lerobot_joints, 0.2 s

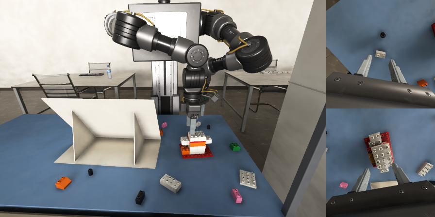R joints 83 -16 -111 75 -70 -2 -89, 441 91 117, 0 0 -100, 100 1 0, 60. L joints 71 11 -131 139 -74 -46 82, 221 182 66, 1 -1 -100, 70 -71 1, 47. Torso joints 854. Base. Camera 996 -26 436, -92 1 -38, 2 100 -2
{"right_j1.pos": 82.6, "right_j2.pos": -15.9, "right_j3.pos": -110.5, "right_j4.pos": 74.7, "right_j5.pos": -70.3, "right_j6.pos": -2.0, "right_j7.pos": -89.1, "right_grip.pos": 55, "left_j1.pos": 70.8, "left_j2.pos": 11.3, "left_j3.pos": -130.7, "left_j4.pos": 138.6, "left_j5.pos": -73.6, "left_j6.pos": -45.8, "left_j7.pos": 82.2, "left_grip.pos": 42, "t1.pos": 854.0, "forward.pos": 0.0, "left.pos": 0.0, "turn_left.pos": 0.0}

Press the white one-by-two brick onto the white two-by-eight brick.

{"right_j1.pos": 83.2, "right_j2.pos": -12.5, "right_j3.pos": -108.5, "right_j4.pos": 87.0, "right_j5.pos": -72.5, "right_j6.pos": -5.7, "right_j7.pos": -76.4, "right_grip.pos": 55, "left_j1.pos": 70.9, "left_j2.pos": 11.2, "left_j3.pos": -130.7, "left_j4.pos": 138.8, "left_j5.pos": -73.7, "left_j6.pos": -45.8, "left_j7.pos": 82.6, "left_grip.pos": 42, "t1.pos": 852.9, "forward.pos": 0.0, "left.pos": 0.0, "turn_left.pos": 0.0}
